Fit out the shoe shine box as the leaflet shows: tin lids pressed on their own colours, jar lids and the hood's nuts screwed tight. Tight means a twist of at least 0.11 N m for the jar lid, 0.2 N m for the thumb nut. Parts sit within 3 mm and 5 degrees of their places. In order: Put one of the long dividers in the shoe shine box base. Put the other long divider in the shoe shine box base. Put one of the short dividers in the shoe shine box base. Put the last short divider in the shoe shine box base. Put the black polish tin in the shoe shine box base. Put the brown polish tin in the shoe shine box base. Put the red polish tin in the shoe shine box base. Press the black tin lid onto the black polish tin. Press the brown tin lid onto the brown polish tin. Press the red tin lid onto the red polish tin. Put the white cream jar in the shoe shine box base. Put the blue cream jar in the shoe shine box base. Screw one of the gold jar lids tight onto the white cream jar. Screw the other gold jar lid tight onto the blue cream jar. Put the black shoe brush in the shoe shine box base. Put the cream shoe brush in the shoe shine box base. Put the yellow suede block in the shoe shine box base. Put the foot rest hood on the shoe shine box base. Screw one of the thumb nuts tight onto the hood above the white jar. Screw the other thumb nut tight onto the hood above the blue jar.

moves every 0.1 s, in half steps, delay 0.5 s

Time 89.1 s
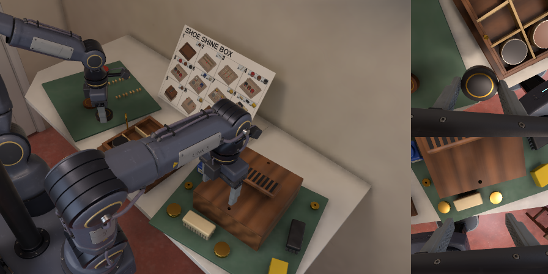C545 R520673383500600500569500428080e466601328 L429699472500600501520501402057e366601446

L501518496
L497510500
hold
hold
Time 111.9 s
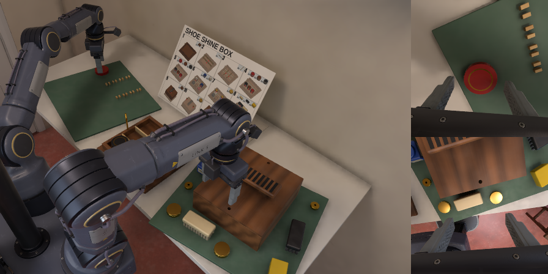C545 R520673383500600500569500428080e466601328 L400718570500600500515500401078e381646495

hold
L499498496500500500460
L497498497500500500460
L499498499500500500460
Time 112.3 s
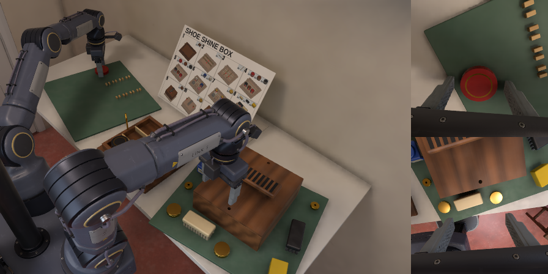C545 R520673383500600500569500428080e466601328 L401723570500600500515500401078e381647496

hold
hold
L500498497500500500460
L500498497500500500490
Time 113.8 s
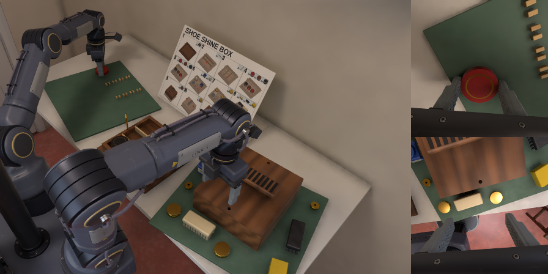C545 R520673383500600500569500428080e466601328 L401723570500600500515500401056e381648496

L538448421
L541452413
L541454410
L541462407
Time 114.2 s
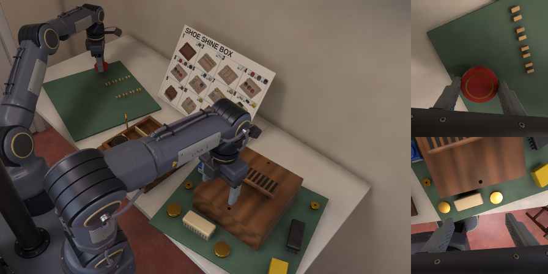C545 R520673383500600500569500428080e466601328 L402715567500600500515500401056e381643494

L542470406
L547476404
L549478405
L547480402
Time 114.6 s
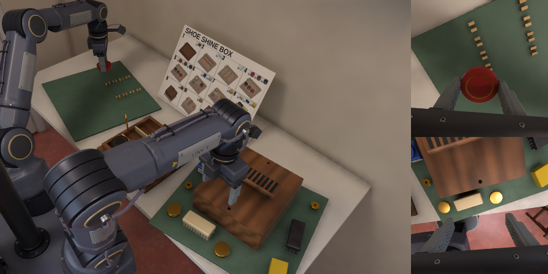C545 R520673383500600500569500428080e466601328 L411704550500600501515501401056e380626483

L542482400
L542484397
L544486399
L545488403
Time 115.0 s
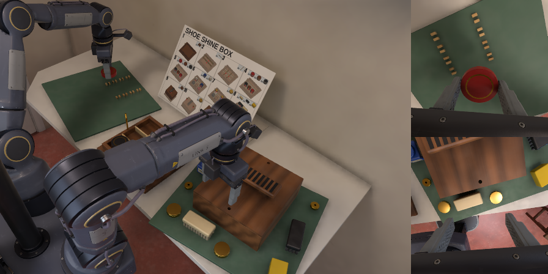C545 R520673383500600500569500428080e466601328 L421698530500600501515501401056e378614471

L547488404
L547492407499502499500
L548496403
L544500404
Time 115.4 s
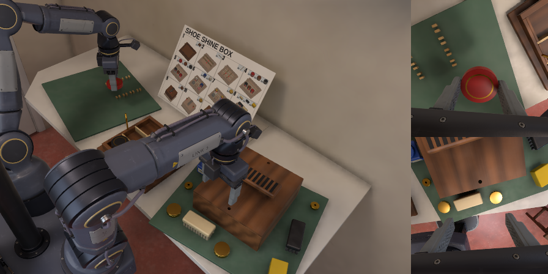C545 R520673383500600500569500428080e466601328 L431694508500600501515501401056e376607461

L544500402
L544502404
L542502409
L542506406
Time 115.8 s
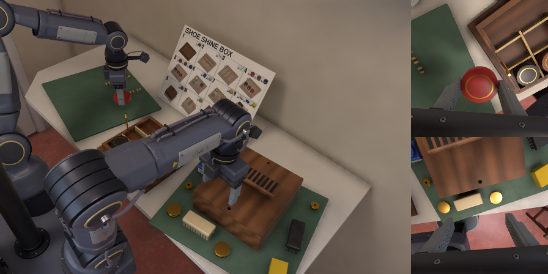C545 R520673383500600500569500428080e466601328 L441692488500600501514501401056e376604454

L539508409
L538512416
L538516421
L532518433499502501500
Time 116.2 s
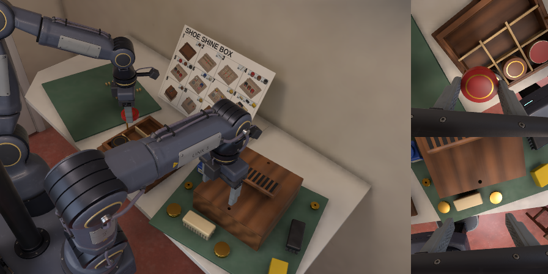C545 R520673383500600500569500428080e466601328 L453693464500600500514500401056e382603450

L526522444
L516528462
L506532480
L500528492
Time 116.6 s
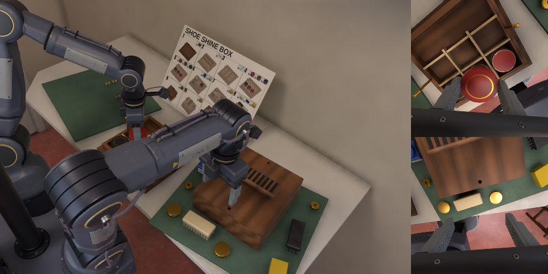C545 R520673383500600500569500428080e466601328 L461695447500600500514500401056e388603448

L499522496
L499510499
L497502500
hold
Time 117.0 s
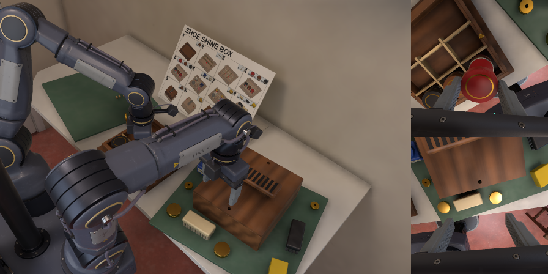C545 R520673383500600500569500428080e466601328 L466701437499600500513500401056e398604446

hold
hold
hold
L496500501
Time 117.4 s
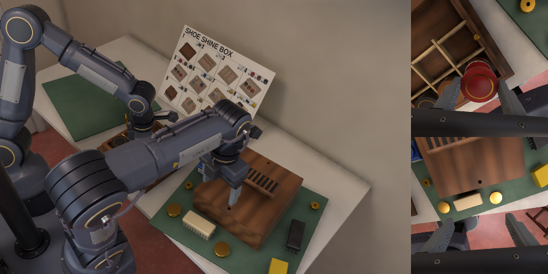C545 R520673383500600500569500428080e466601328 L466705436499600500513500401056e401605446

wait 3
L500510500500500506500
L501520501498500513500
L501528501498500516500
L500530497498500516500
L497524497498500513500
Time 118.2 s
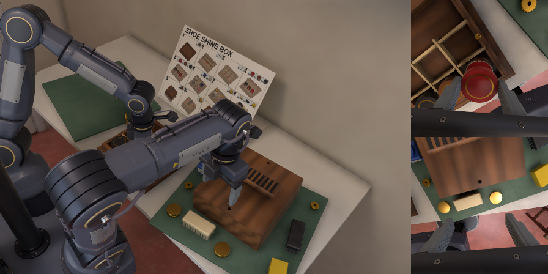C545 R520673383500600500569500428080e466601328 L466705436499600500513500401056e400605446

L497516500
L497512500500500503500
L497508500
L493504498
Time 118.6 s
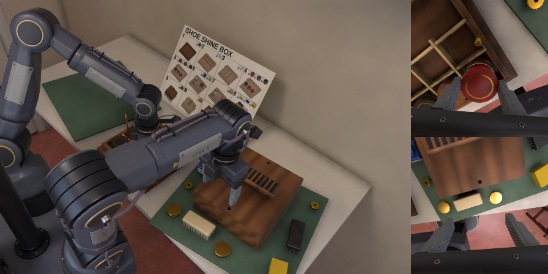C545 R520673383500600500569500428080e466601328 L467709437491600499513500401056e407608447

L487502498500500497500
L492502500502500484500
L497502500503500475500
L500502500502500479500
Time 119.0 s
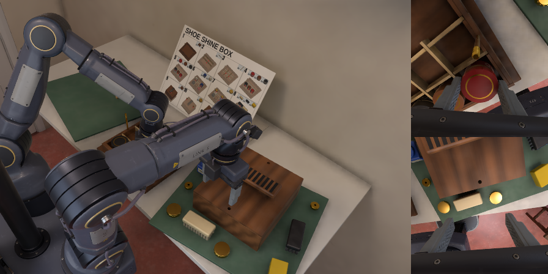C545 R520673383500600500569500428080e466601328 L467714437485599498513500401056e412611447

L500504500500500489500
L501506501
L500508500
L499508499
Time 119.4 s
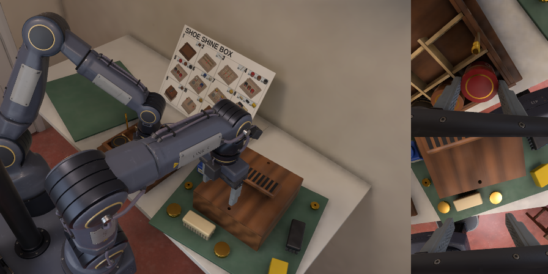C545 R520673383500600500569500428080e466601328 L466715436489599499513500401056e410609447

L499508499
L499508499
hold
hold
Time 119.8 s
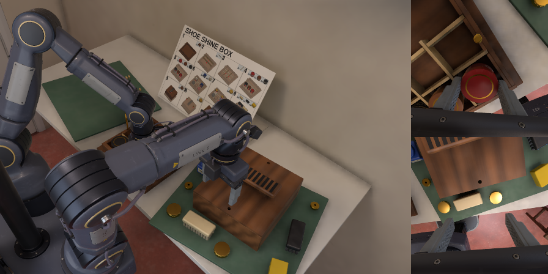C545 R520673383500600500569500428080e466601328 L466716437500600499513500401056e407608447

L499502499
L499496499
L497490500
L497484500
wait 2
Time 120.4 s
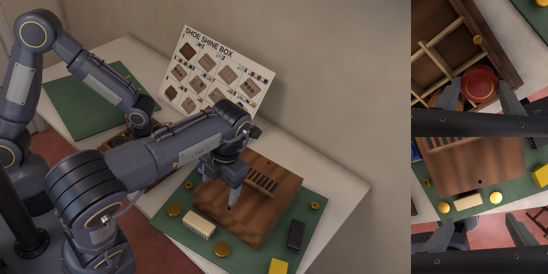C545 R520673383500600500569500428080e466601328 L466717437500600500513500401056e407608447

hold
L497502497
L496504496501500499500
L496504499
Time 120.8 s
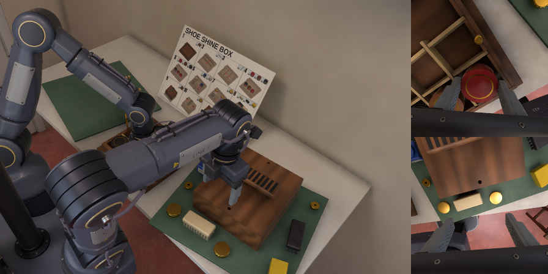C545 R520673383500600500569500428080e466601328 L466715437500600499513500401056e406608447

L497504500
L499506499
L499506499500500500514
L499502499500500500511
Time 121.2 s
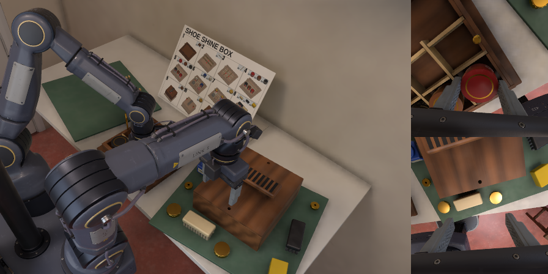C545 R520673383500600500569500428080e466601328 L466715436500600500513500401056e406607447

hold
hold
hold
hold
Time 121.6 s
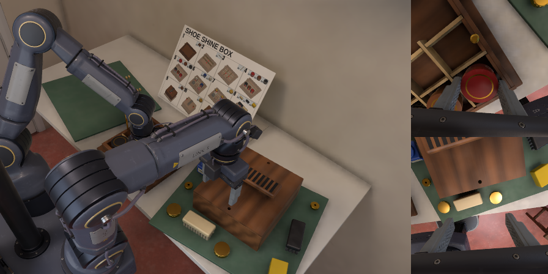C545 R520673383500600500569500428080e466601328 L466717436500600500513500401056e406608447

hold
hold
R498488507500498500500 L496476501
R501480521500492500476 L494450503500498500513
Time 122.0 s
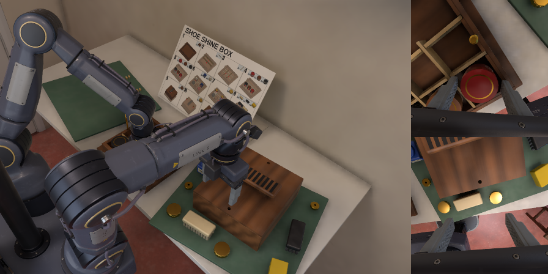C545 R520673383500600500569500428080e466601328 L466717436500600500513500401067e407608447

R502486542500480500500 L486426508500494500500
R505494562500470500500 L474412519500490500500
R505498574500466500500 L454406542500484500500
R505500574501464499500 L438414560500480500500
R505506576501464499500 L424424568500476500500
R505512579501464499500 L417438570500472500500
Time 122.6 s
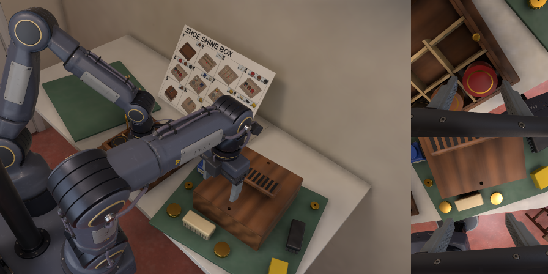C545 R521671385500600500571500430080e467601329 L466712436500600500513500401067e403606446

R506516581501464499500 L414450569500470500500
R505518579500464500500 L411458569500470503500
R503520581500464500500 L407464576500470503500
R505522579501464499500 L407468579501468501500
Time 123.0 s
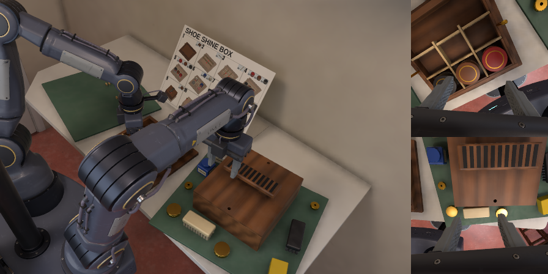C545 R522671400500600500586500449056e476602338 L457692445500600500524500403080e385601446

R506526575501464499500 L407472576501468501500
R505534576501464499500 L404474576500468500500
R506546581501464499500 L406480581500468500500
R506556578501466499500 L405486584501468501500
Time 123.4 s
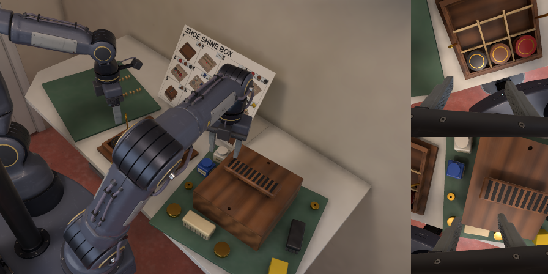C545 R524674418500600500597500475056e486604350 L439681460501600500545500411080e365600443

R503564567500470500500 L411492581501470501500
R501564552500476500500 L418498574500472503500
R502562537501482499500 L426502564501474501500
R503556523503488500500 L433502554501476501500
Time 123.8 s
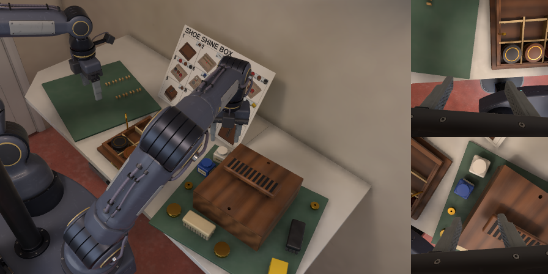C545 R525680435500600500600500502056e495609365 L419674477501600500565499424080e352601437

R501550510 L444504546501480501500
R500544503501498499500 L454506539501484501500
R499532499 L468506528500490500500
R499520496 L477504517500494500500
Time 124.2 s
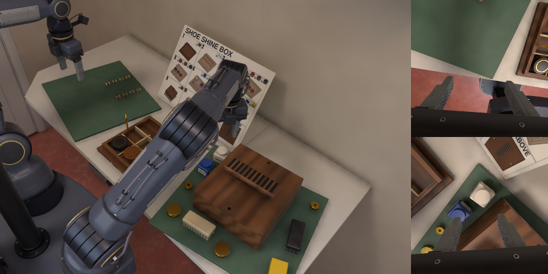C545 R526694451500600499597500525056e501618379 L399672495500600499581499441080e350602435

R500510497 L489502508501496501500
hold
hold
hold
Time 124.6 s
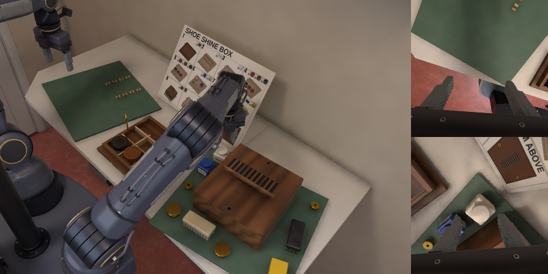C545 R526706454500600500595500531056e504622383 L387674506500600500589500454080e352601437

hold
hold
L501498496
L503498494
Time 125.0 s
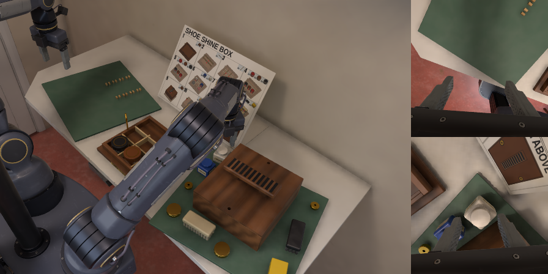C545 R526709454501600500595499531056e504623384 L384674509500600500590500457080e353601438

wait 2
R499498499
hold
R501504496
R503512492
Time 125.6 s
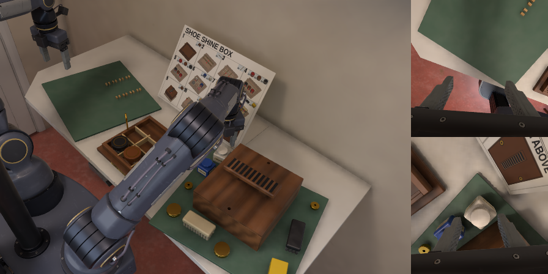C545 R526709454500600500595499531056e504623384 L384674508500600500590500457080e353601438

R503520492
R501522496
R499518499
R497510497
hold
R500500497
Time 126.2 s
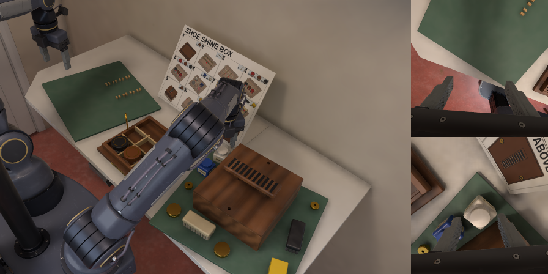C545 R527710454500600500595500531056e505623384 L384674508500600500590500457080e353601438

hold
R499498499500500500460
R499498499500500500460
R499498499500500500460
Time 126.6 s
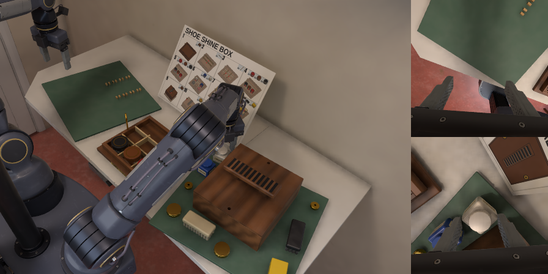C545 R527714453500600500595500531056e505624384 L384674508500600500590500457080e353601438

hold
R500498497500500500460
R500500497500500500490
R500500497500500500490
R499500499500500500490
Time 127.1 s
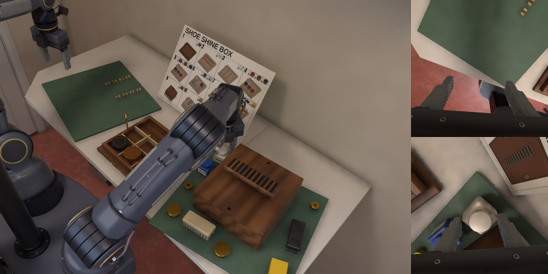C545 R527714453500600500595500531051e505624384 L384674508500600500590500457080e353601438

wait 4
R497478497
R492458497
R469446505500502500500
R443446513500506500500
R416452520500508500500e472478502
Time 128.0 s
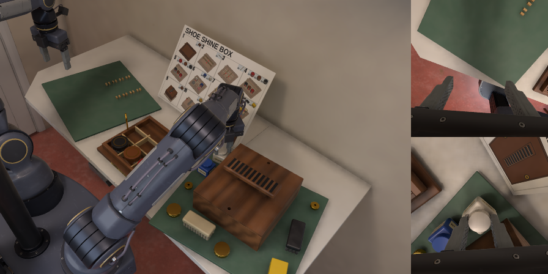C545 R527714453500600500595500531034e505624385 L384674508500600500590500457080e353601438

R401464521500508500500
R394474523500508500500
R394482523501510501500
R391490522500510503500
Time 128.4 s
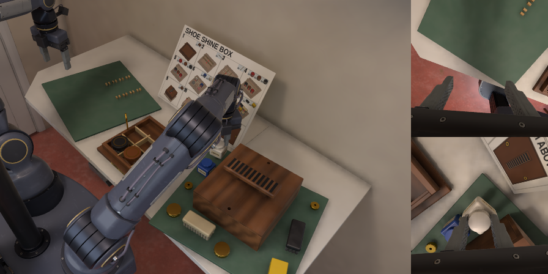C545 R522705454500600500596500530034e503621383 L384674508500600500590500457080e352601438

R392494521499510501500
R388498520500510500500
R392500518500510500500
R397502517501510501500
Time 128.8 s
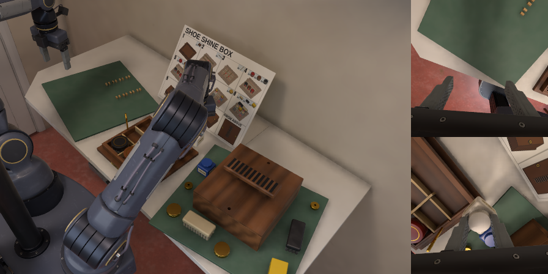C545 R500698460501600500597499523034e496616384 L384674508500600500590500457080e353601438

R408502517501508501500
R419506514500506500500
R432510513500506500500
R449516508501506501500
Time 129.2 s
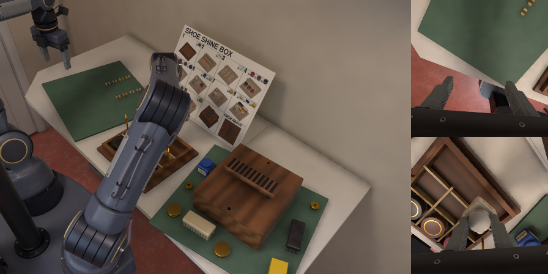C545 R477698464500600500599500516034e487614390 L384674508500600500590500457080e353601438

R467520504
R486520500
R496518499500500500500
R500510497
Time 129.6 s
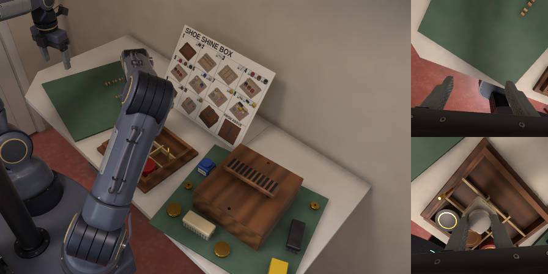C545 R457699468501600499600500510034e478614397 L384674508500600500590500457080e353601438

hold
hold
hold
hold
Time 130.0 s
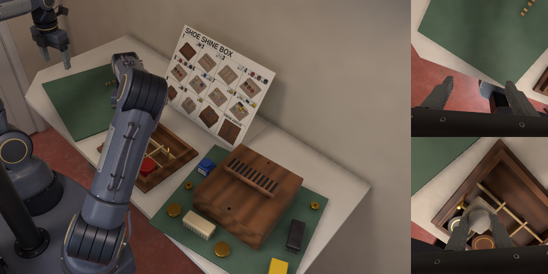C545 R451703470500600500600500507034e475615401 L384674508500600500590500457080e353601438

hold
R501498496
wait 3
R503504503
R506512506
R504522504
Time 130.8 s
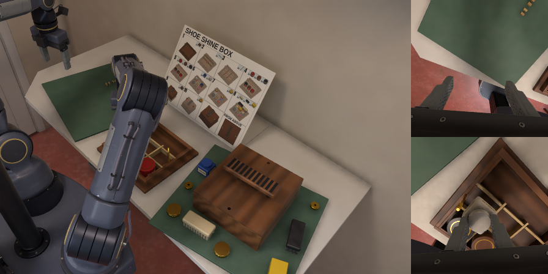C545 R451704470500600500600500507034e475616401 L384674508500600500590500457080e353601438

R501526499
R500524494
R501522496
R503516497
R503510497500500500514
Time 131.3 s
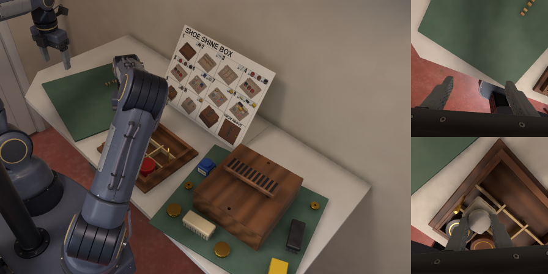C545 R452706470500600500600500507034e475617402 L384674508500600500590500457080e353601438

R500504497500500500511
hold
hold
hold
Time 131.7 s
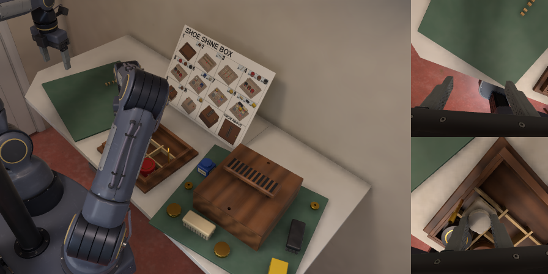C545 R452712471500600500600500507034e475618404 L384674508500600500590500457080e353601438

hold
hold
hold
R501482496
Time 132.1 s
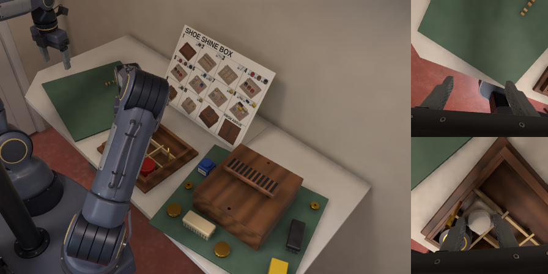C545 R452713471500600500600500507048e475619405 L384674508500600500590500457080e353601438

R507464493500500500511
R527454482
R551454470
R571460459500498500500
R583468453 L500498497
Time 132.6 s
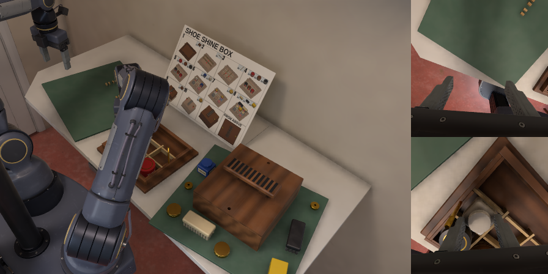C545 R452712470500600499600500507045e475618404 L384674508500600500590500457080e353601438

R587478452500498500500
R591486450501498499500
R593490452501498499500
R595490452500498500500e535498450
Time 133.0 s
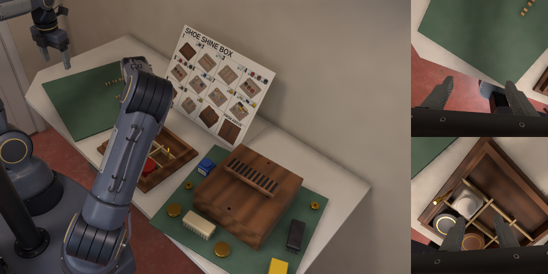C545 R460704466500600500600500508051e478615398 L384674508500600500590500457080e353601438

R593494449500498500500
R591500448500498500500
R584506455499498499500
R578510463499498499500
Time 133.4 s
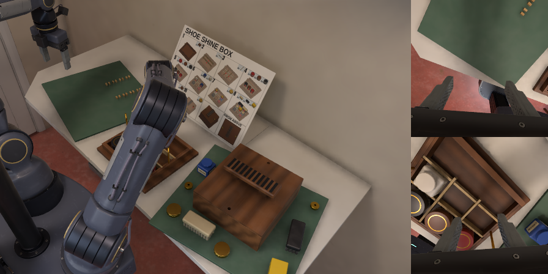C545 R479699456500600500600500509056e486611385 L384674508500600500590500457080e353601438

R565518470
R554528475500498500500
R534532484
R514530492
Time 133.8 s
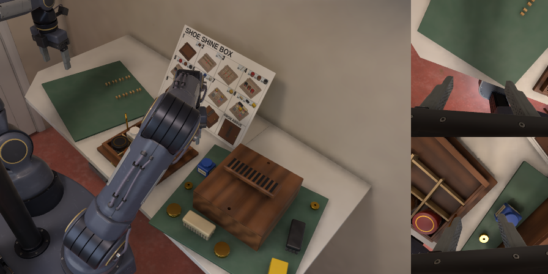C545 R500699446500600501599500511056e492610374 L384674508500600500590500457080e353602438

R504526496
R500520497
R499510499
hold
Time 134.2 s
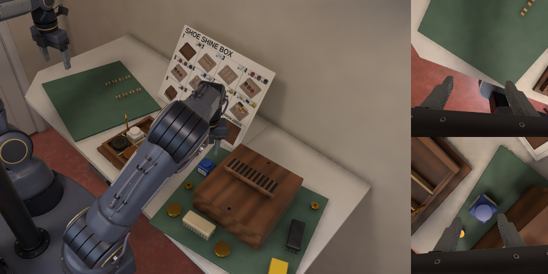C545 R514705440500600500599500513056e497612371 L384674508500600500590500457080e353602438

hold
hold
hold
hold
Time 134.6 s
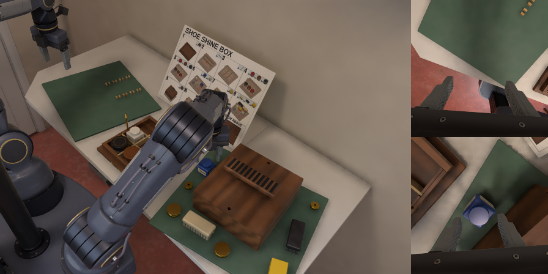C545 R514709439500600500599500513056e498614372 L384674508500600500590500457080e353602438

R499498499
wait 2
R499504499
R499510499
R499516499
R500518497
R499514496
R497510497501500499500
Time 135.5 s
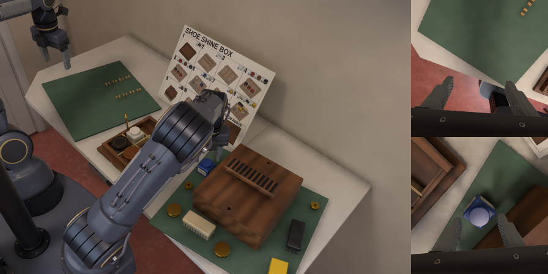C545 R514709440500600500599500513056e498614372 L384674508500600500590500457080e353602438

hold
hold
hold
R501498499500500500460
